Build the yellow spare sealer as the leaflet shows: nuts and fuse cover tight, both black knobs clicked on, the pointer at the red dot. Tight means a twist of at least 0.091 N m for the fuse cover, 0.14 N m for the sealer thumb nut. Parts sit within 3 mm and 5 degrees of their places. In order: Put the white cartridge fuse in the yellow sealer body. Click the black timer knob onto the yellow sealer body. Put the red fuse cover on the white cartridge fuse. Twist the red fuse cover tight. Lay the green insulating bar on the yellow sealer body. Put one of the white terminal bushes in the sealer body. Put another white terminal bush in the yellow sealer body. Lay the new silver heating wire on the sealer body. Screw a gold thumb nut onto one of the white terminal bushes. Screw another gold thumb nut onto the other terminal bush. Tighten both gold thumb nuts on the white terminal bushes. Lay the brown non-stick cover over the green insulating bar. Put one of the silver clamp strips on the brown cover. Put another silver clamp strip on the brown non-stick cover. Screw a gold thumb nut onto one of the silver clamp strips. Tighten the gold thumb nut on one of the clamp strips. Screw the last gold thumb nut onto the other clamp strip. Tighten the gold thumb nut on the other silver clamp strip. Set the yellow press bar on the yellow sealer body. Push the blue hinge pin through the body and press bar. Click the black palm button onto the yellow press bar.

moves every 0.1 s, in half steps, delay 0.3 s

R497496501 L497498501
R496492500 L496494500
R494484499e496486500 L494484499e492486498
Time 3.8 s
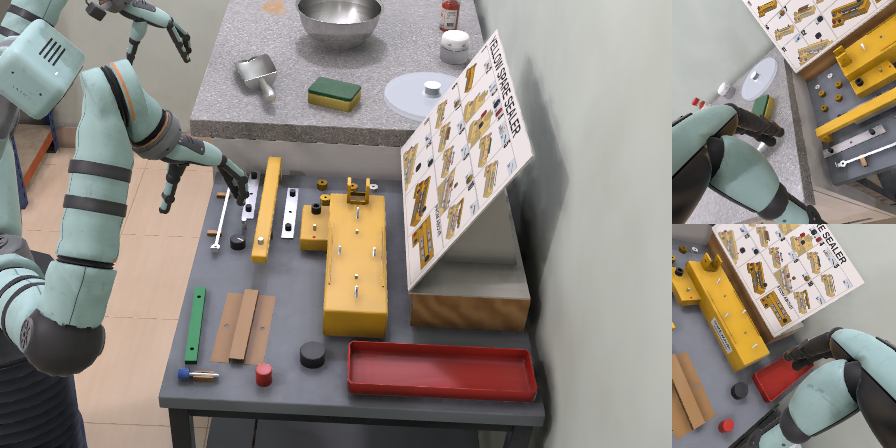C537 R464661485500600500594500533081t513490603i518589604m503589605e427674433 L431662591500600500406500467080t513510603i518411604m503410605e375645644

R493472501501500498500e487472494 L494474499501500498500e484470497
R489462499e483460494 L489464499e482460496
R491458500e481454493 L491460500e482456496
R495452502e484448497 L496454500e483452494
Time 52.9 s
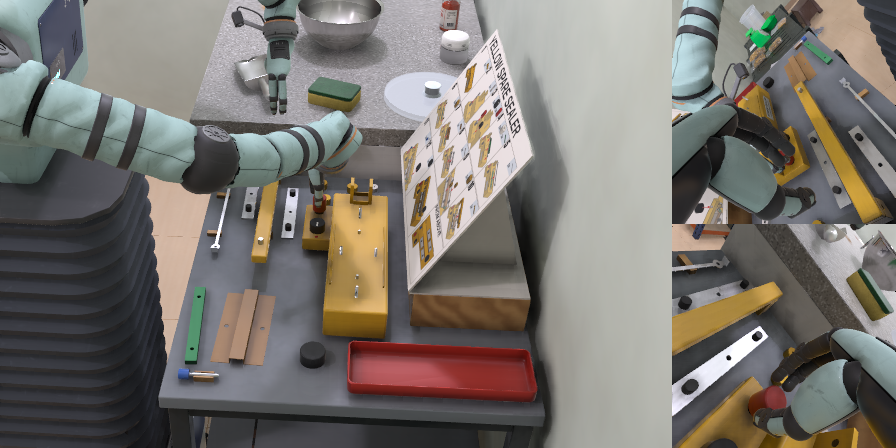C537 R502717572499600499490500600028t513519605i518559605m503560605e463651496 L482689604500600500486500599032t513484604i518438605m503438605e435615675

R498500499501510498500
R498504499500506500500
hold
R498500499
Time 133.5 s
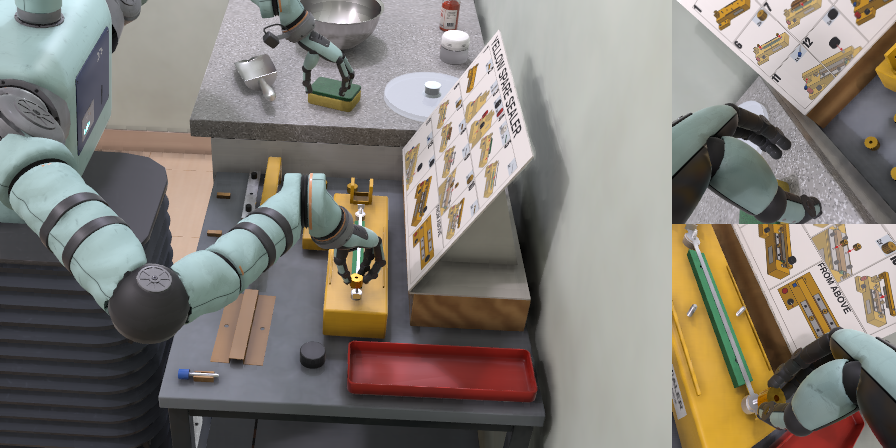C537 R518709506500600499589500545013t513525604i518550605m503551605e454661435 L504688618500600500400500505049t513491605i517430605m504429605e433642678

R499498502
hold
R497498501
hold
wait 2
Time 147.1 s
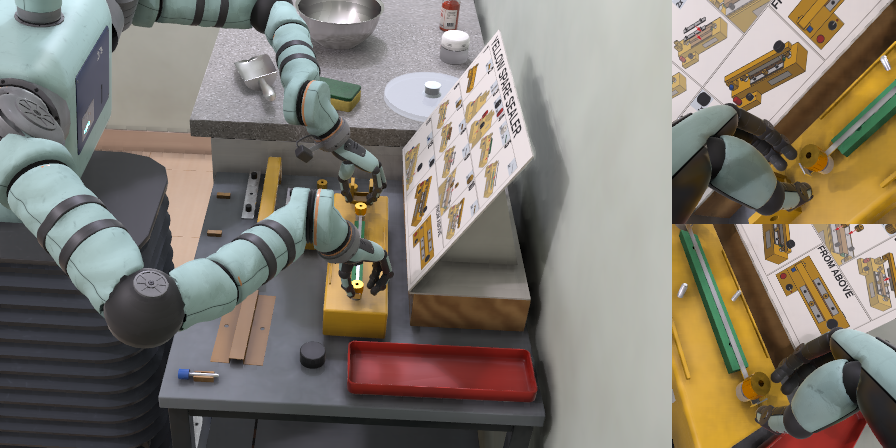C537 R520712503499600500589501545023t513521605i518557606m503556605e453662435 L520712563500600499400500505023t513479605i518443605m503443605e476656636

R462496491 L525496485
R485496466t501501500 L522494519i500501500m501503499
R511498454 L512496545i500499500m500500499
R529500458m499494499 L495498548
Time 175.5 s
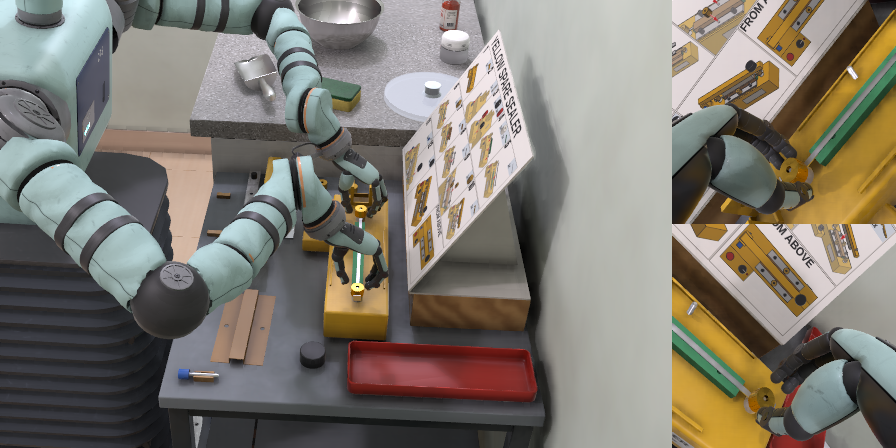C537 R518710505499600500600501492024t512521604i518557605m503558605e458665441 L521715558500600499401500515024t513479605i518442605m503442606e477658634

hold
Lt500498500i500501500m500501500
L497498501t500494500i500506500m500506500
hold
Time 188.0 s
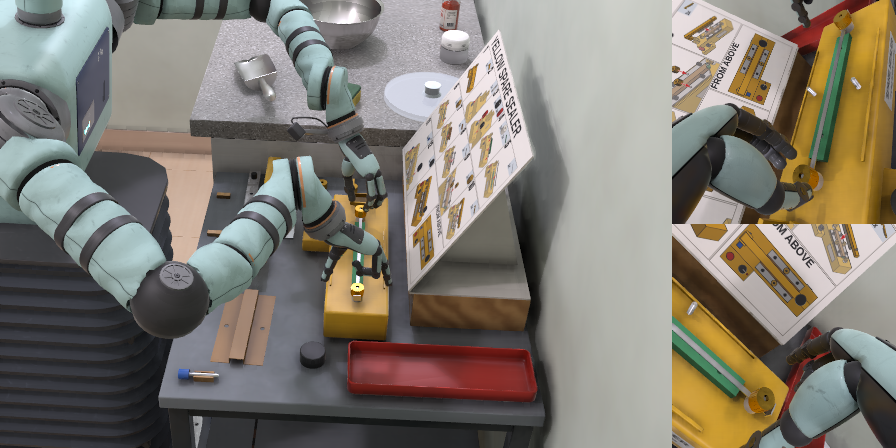C537 R518710505499600500600501492060t513490603i513589604m505537563e458665441 L521710558500600500427500568024t513479605i518442605m503442605e475652641

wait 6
R487494494500494500500t500509500i500490499 L488500488500496500500t500504500i500496500m500497500
R476488486500488500500t500513496i500484491 L476502476499490502500
R461484475500480500500t500515490i500485488 L460504459497484501500
R447482466500470500500t500512493i500494497 L445506443496478500500
R433478455500462500500t500509498i500495501m500500498 L432510428495472502500
R421474447500456500500t500501496i500499497m500500499 L423512419494468504500
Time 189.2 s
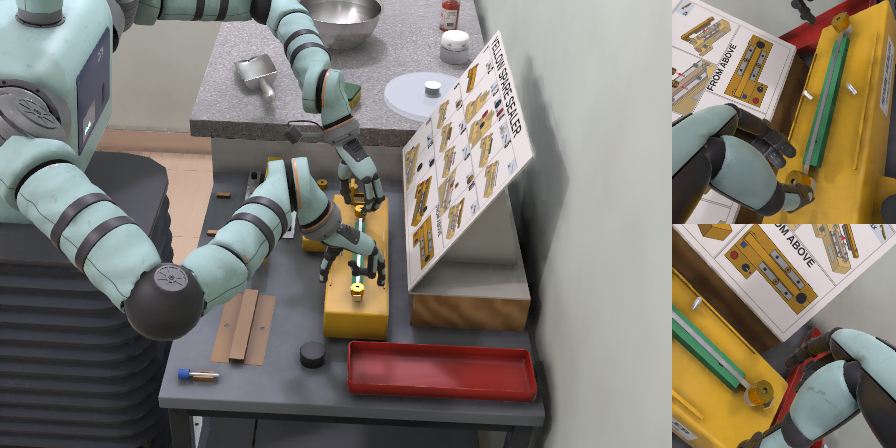C537 R516709504499600500600501497048t513497603i513578603m505537563e456664438 L518711555500600500425500566029t513481605i518440605m503440605e475653639

R416472443500452500500t500501499i500498498 L418514415495466502500e517536413
R416472445501452503500t500507498i501494498m500500498 L417514414495466502500e512536400
R422472450501456503500t500499498i500502499m500500501 L417514412495466502500e501540390
R430474456501460503500t500502500i500497499m500499500 L419516413495466502500e490542385
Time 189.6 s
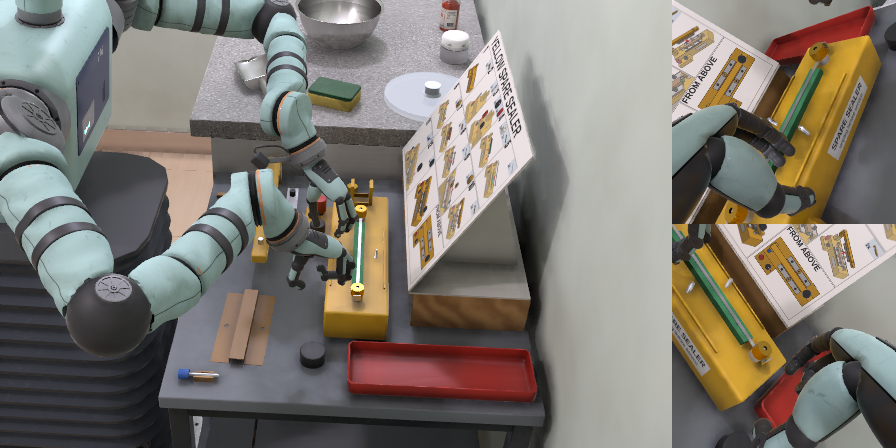C537 R502705495500600500597500524031t513509596i513569597m505537562e442656424 L505713540498600496413501549031t513483605i518438605m503439605e478660628

R442478464499468502500t500495498i499504498m500500502 L422514421495468502500e481540389
R453482473500474500500t500499500i500500499m500500501 L431514430493470501500e474536401
R468486483502482501500t500505500i501495499m500500498 L449524449495478502500e472530427
R481490489501488503500t500500499i500501500m499500500 L466534469497486501500
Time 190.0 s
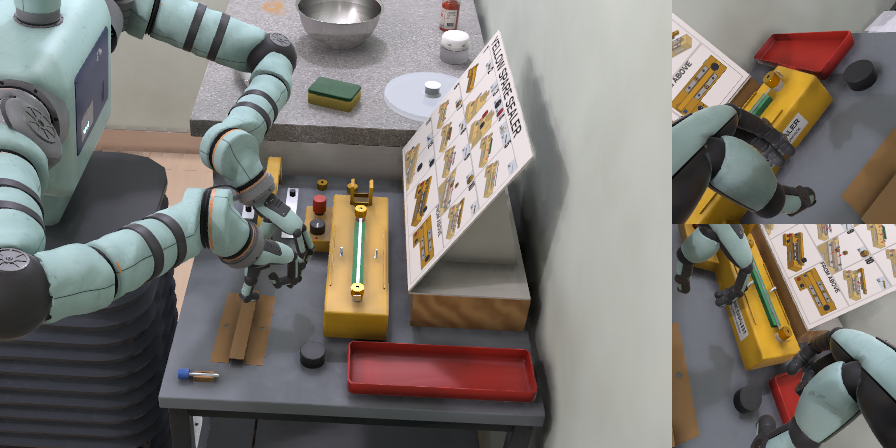C537 R485700483500600500584500555029t513511594i513568594m505537562e421638415 L487717521498600492403500525032t513483605i518438605m503439605e478669604

R491494496t500498498i500503499m500500501 L483532485
R496496500500498500500m500500501 L492524498
L496510503
L499500502
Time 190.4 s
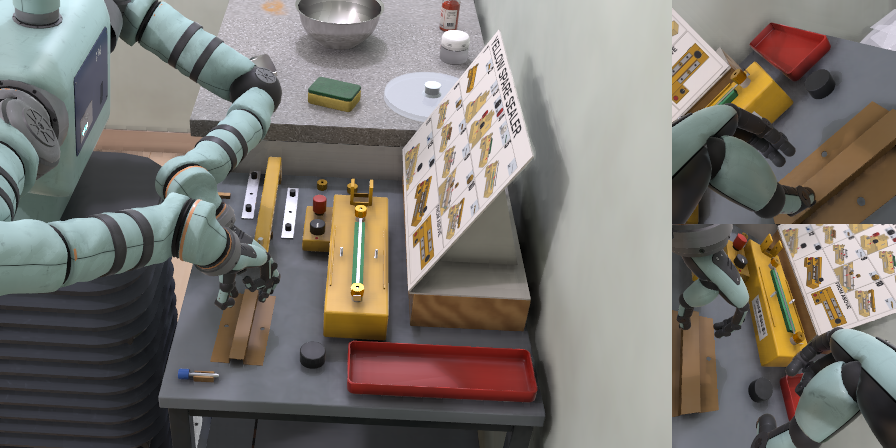C537 R478697478500600500575500566027t513512594i513566593m505537561e413628414 L475723508499599488400500508032t513483605i518438605m503439605e473676588

hold
hold
L498508504
L498518504
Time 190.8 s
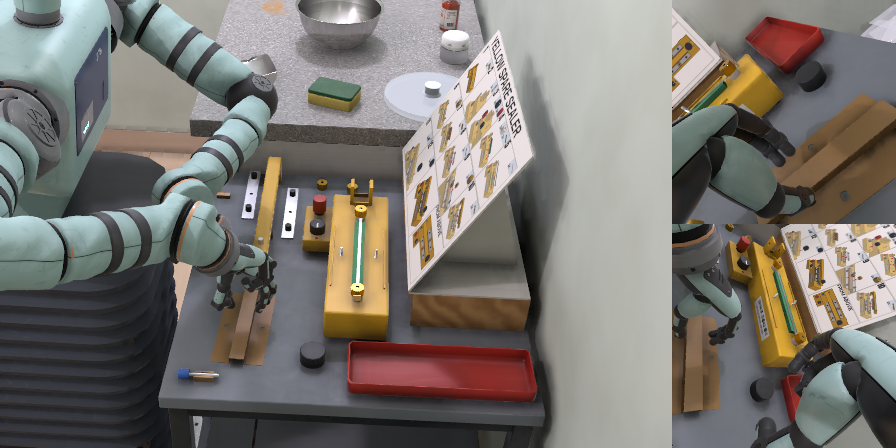C537 R477697478500600500574500567032t513509592i513570592m505537562e412627414 L474727508499599488400500508032t513483605i518438605m503439605e471678587

L498520504
L498514504
L496506503
hold
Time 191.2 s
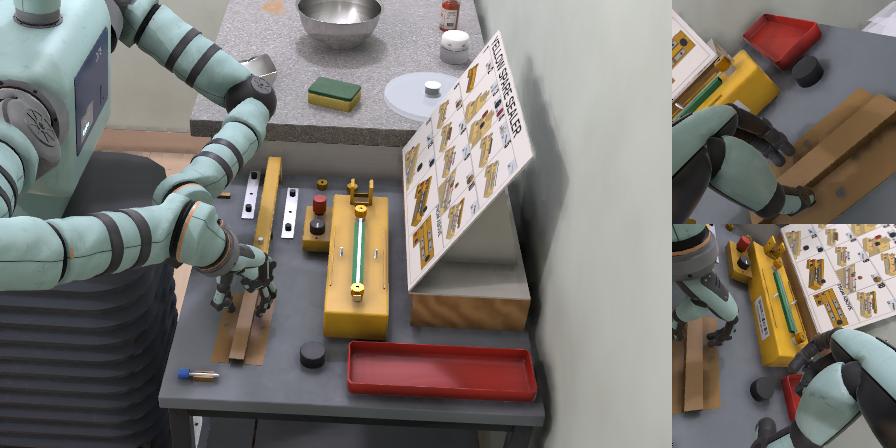C537 R477697478500600500574500567032t513509592i513570592m505537562e412627414 L474730508499599488400500508032t513483605i518438605m503439605e471679587

L499498502
hold
L499496502500498500500t500495500i500503500m500503500
Lt500493500i500505500m500505500
Lt500493500i500505500
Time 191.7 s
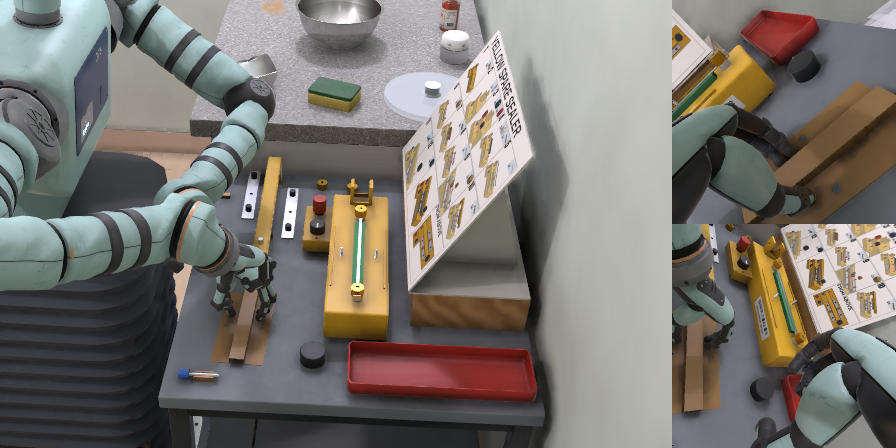C537 R477697478500600500574500567032t513509592i513570592m505537562e412627414 L474732508499599488400500508032t513483605i518438605m503439605e470680587

Lt500494500i500505500m500505500
Lt500495500i500505500m500505500
Lt500498499i500501500m500501500
Lt501493498i500503499m500501499
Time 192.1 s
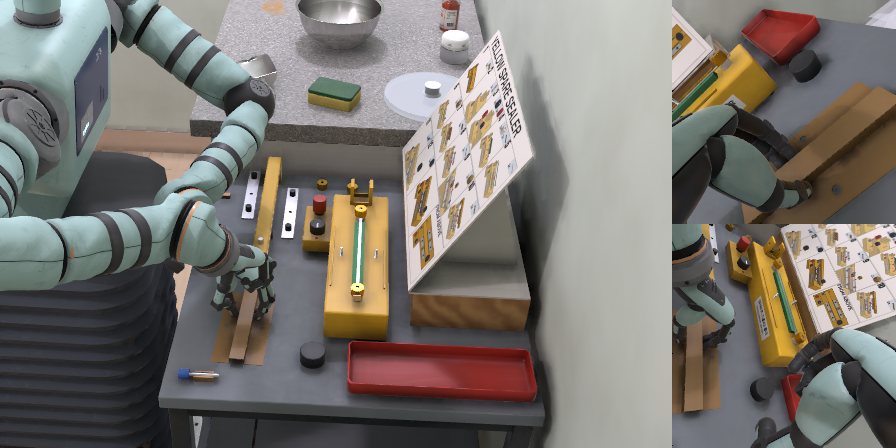C537 R477697478500600500574500567032t513509592i513570592m505537562e412627414 L474731508499599488400500507021t513477605i518443605m503443605e470680587

Lt501488496i500506498m500502498
Lt501486496i499508497m500504498
hold
Lm500505499
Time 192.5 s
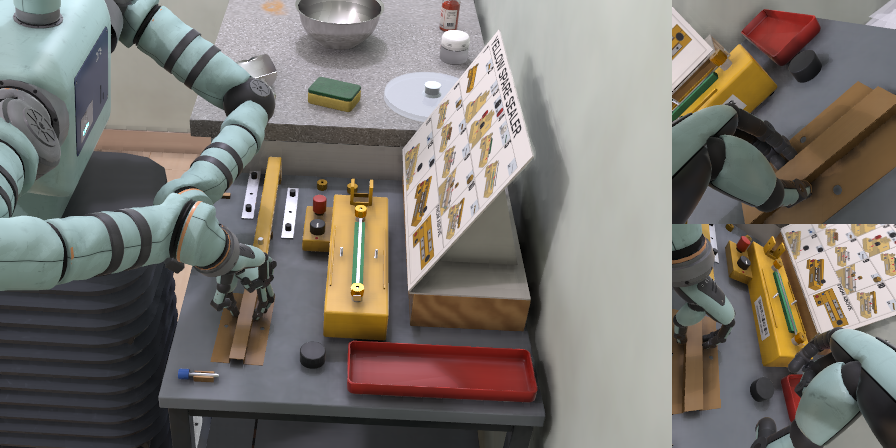C537 R477697478500600500574500567032t513509592i513570592m505537562e412627414 L474731508499599488400500507019t513476605i518444606m503444605e470680587

L499484502i500508498
L499466502
L500444504e514476502
L508430511e521466508
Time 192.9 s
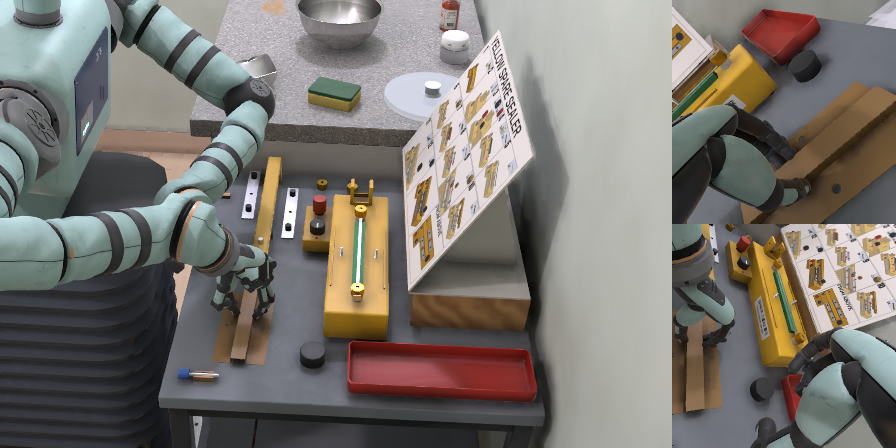C537 R477697478500600500574500567032t513509592i513570592m505537562e412627414 L474731508499599488400500507018t513475604i517444605m503444605e470680587

L533432533
L559444557500498500500
L574460573
L581472578500498500500
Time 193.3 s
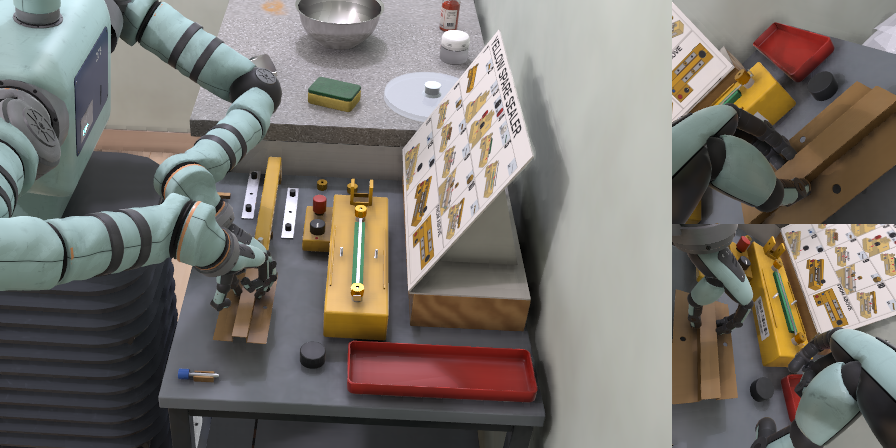C537 R477697478500600500574500567032t513509592i513570592m505537562e412627414 L476719510499599488400500507018t513475604i518445605m503444605e473675588

L586478576500496500500
L587482570
R497498501 L587484554
L583486539501498498500
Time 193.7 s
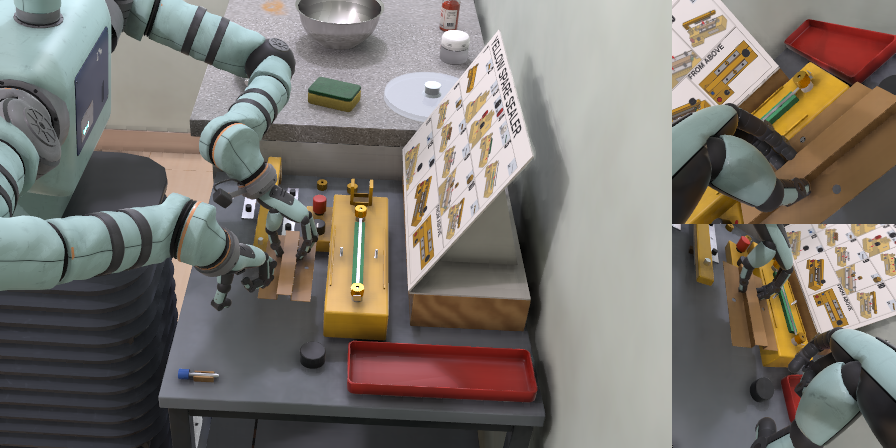C537 R477697478500600500574500567032t513509592i513570592m505537562e412627414 L494711525499599488400500505018t513475604i518445605m503444605e478669605

L572490525
L559494515
L539500507
L518506504
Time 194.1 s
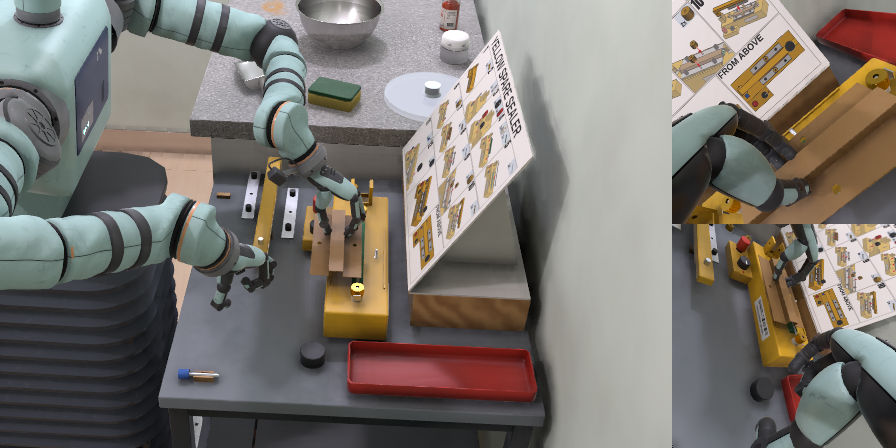C537 R477697478500600500574500567032t513509592i513570592m505537562e412627414 L513709536499599488400500504018t513475604i518444605m503444605e479665616

L505504503
hold
hold
L496498503
